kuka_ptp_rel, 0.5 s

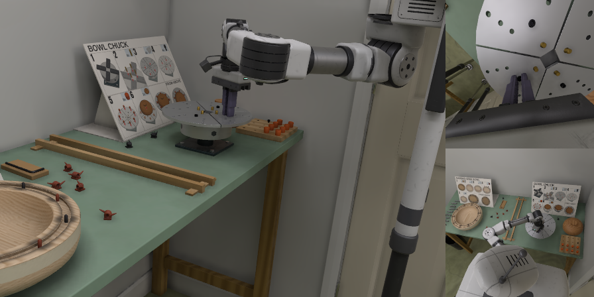R joints -61 92 87 123 -93 -91 50, 647 -4 118, 0 -1 -100, 93 -37 0, 9. Torso joints 677. Base. Camera 92 1239 468, 39 -86 -32, -90 -44 8

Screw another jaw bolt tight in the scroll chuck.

PTP_REL {A1 0.30, A2 -0.57, A3 -1.51, A4 -0.09, A5 -0.07, A6 -1.95, A7 63.73}
GRIP(0.0)
SET_torso({t1 -6.7})
